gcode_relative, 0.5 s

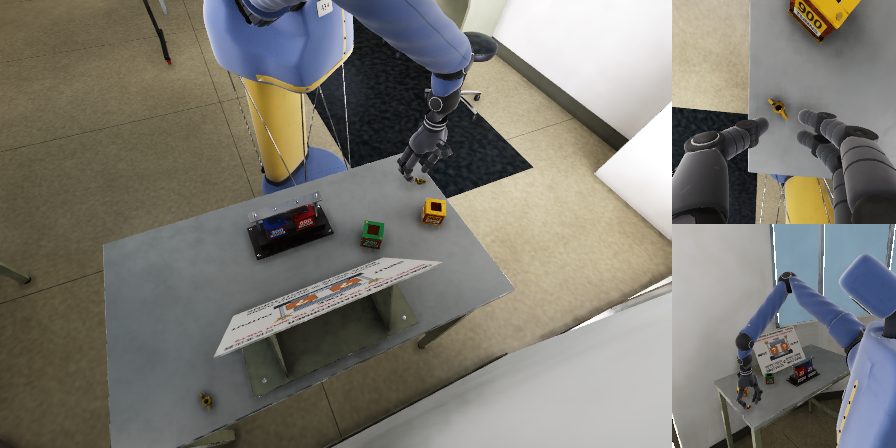R 628 -262 45, 0 0 -100, -56 -83 0, 37, tips 0 -32 177, 15 28 178, -15 28 178. Base. Camera 728 -991 783, -25 48 -84, 86 50 3

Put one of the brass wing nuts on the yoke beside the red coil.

G91 G1 X-1.2 Y-1.4 Z-20.3 A0.0 B0.2 C2.6 S23.6
M100 (thumb) 0.0 8.3 -2.5
M100 (index) 0.0 -7.0 -2.1
M100 (middle) 0.0 -7.2 -2.1
